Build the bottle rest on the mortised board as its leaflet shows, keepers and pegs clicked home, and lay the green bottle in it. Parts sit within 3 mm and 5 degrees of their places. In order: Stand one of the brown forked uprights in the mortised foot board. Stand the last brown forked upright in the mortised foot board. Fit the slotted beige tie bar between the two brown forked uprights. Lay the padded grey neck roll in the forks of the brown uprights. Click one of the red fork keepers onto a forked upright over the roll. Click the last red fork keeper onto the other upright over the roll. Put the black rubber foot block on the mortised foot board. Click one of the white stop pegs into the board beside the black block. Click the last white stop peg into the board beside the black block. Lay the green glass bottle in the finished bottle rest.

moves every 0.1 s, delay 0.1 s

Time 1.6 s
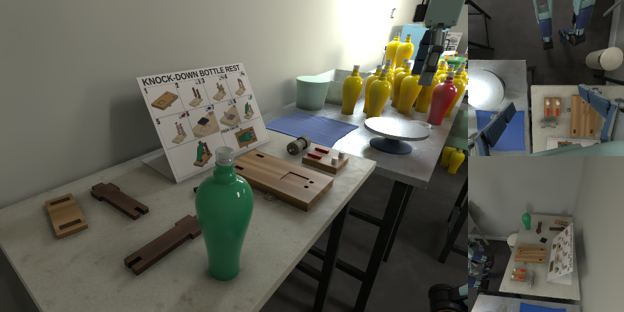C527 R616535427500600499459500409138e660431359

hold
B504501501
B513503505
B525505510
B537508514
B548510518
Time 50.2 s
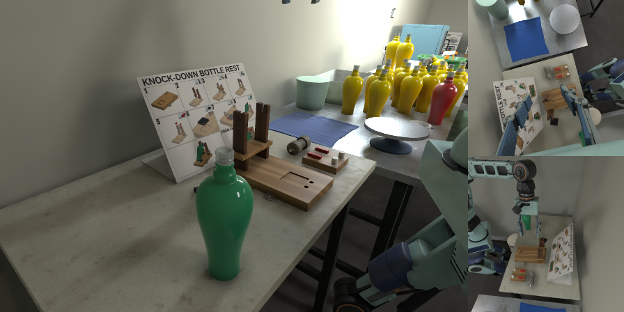C527 R546494460509599510577499436072e587436380

R517555516496500504500
R511559510498500502500
R508561507499500501500
R506562505499500501500
R505562505499500501500
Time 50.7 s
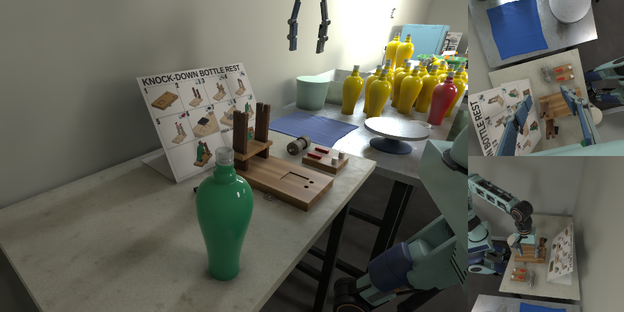C527 R553527466505600504577499436072e588438386

R505561506499500501500
R506561505499500502500
R506560505499500502500
R506561505
R505561506499500501500
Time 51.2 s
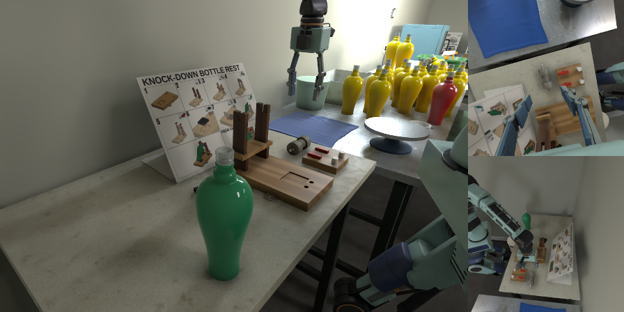C527 R556561469502600502577499436072e584445398

R506557505499500502500
R505547504
R503534503500500501500
R501518501
R501508501
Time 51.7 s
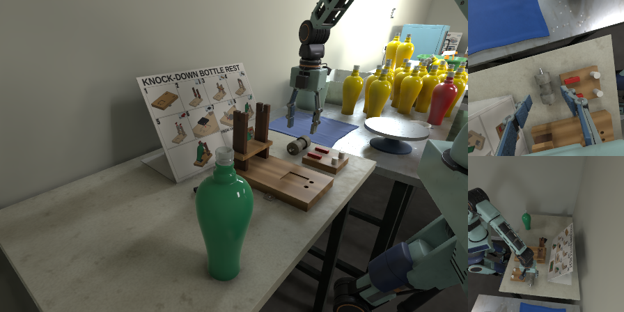C527 R558584471500600500577499436072e582455409

hold
hold
hold
hold
hold
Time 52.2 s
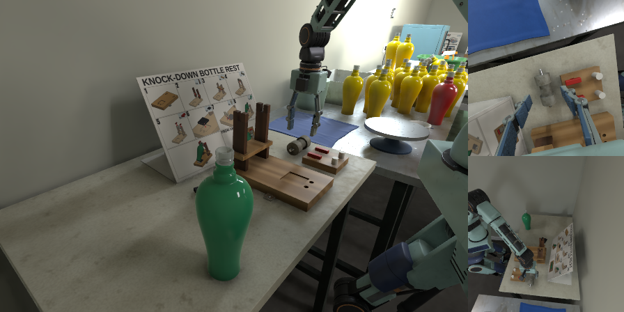C527 R559584471500600500577500436072e582455409

R500511500500500500490
R499522501
R499526501499500501500
R499522501
R500519500
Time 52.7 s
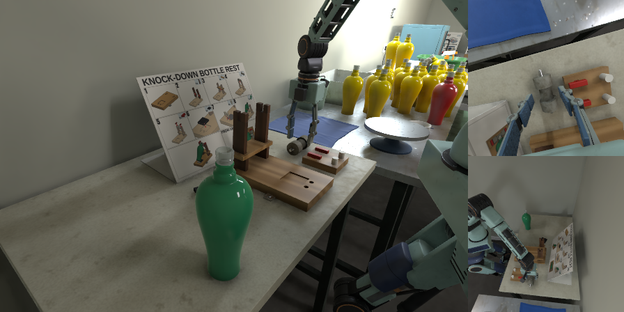C527 R558594471499600499577500436062e581460414

R499517500
R500510500
hold
hold
hold
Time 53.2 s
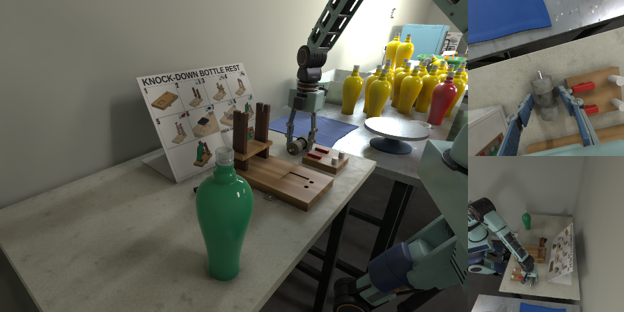C527 R558599471499600499577500436062e580463416

R500500500500500500460
R500500500500500500460
R500500500500500500460
hold
hold
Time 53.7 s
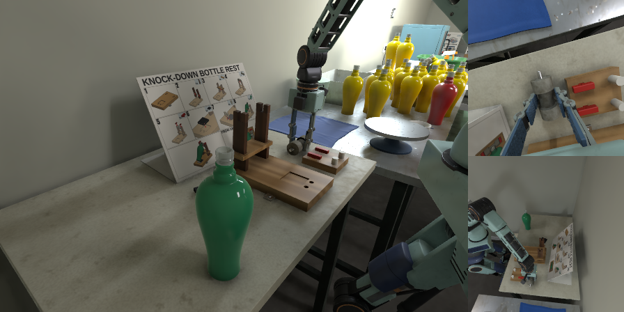C527 R558599471499600499577500436030e580463416

hold
hold
hold
hold
hold
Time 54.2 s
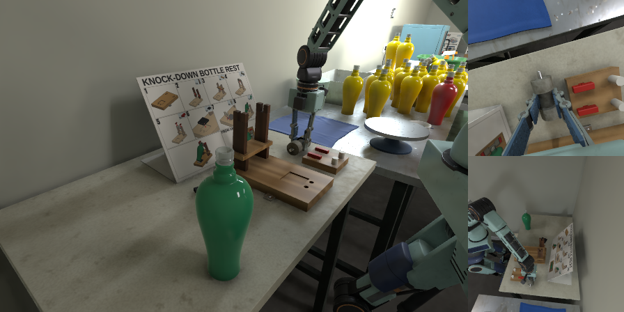C527 R558599471499600499577500436030e580463416

R499485500
R498468499
R496454495
R492447492
R489442490
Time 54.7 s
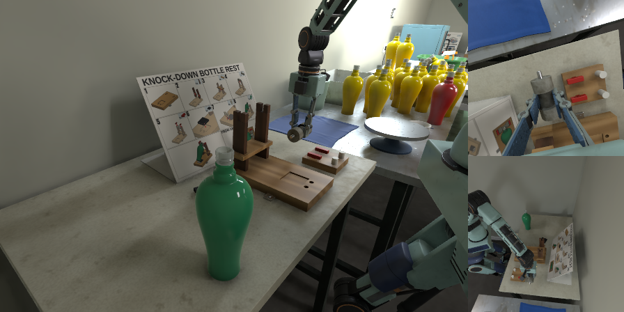C527 R556580469499600500577501436030e583453407

R487441489
R484443487
R480446483499500499500
R472453477
R465461471
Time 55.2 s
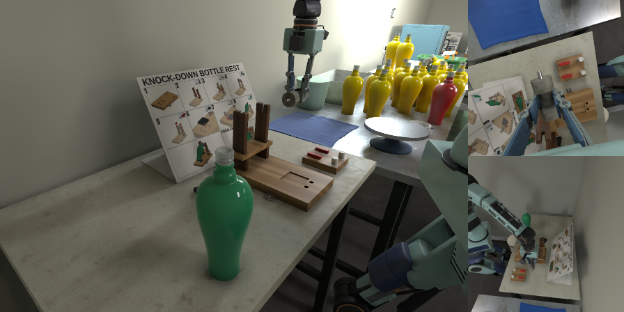C527 R545550461500600500577500436030e585442392

R459474466
R454486462
R452495461
R456500463
R467508472
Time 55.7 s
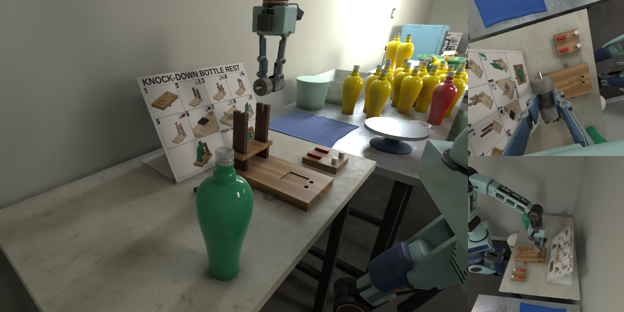C527 R520542442501600500577499436030e578440384

R481514484
R492511494
R497505498
R499501499500500500500
hold
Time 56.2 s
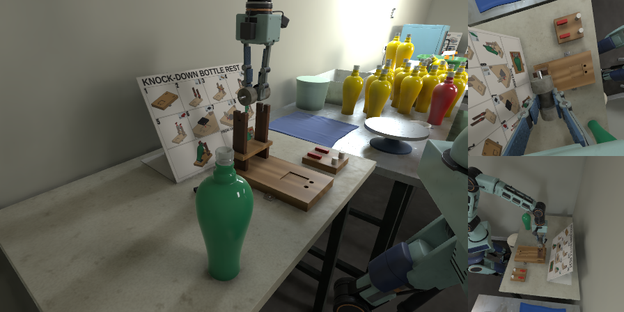C527 R515547437500600499577499436030e575442384

hold
hold
R500500500
hold
hold
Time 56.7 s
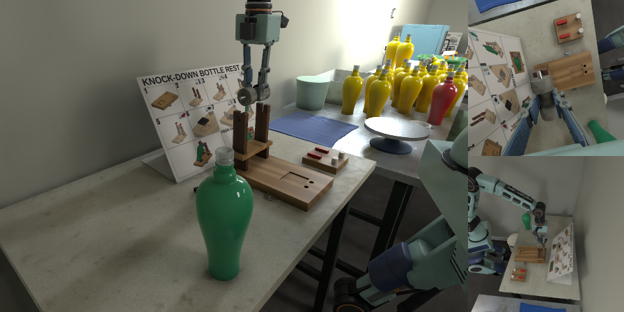C527 R515547437501600499577499436030e575442384

R499504500
R498508499
R498509499
R499507500
R500510500
